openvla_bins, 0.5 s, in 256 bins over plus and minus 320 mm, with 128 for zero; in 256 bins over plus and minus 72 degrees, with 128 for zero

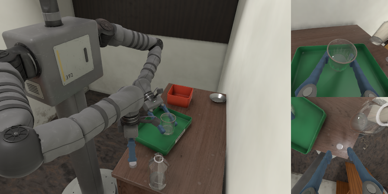R -54 213 780, 0 83 55, 11 55 -83, 56. L 111 146 964, 53 80 -26, -78 35 -52, 65. Camera 695, 0 -83 -55

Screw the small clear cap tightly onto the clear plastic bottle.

128 128 128 128 128 128 115 128 128 128 128 128 128 201
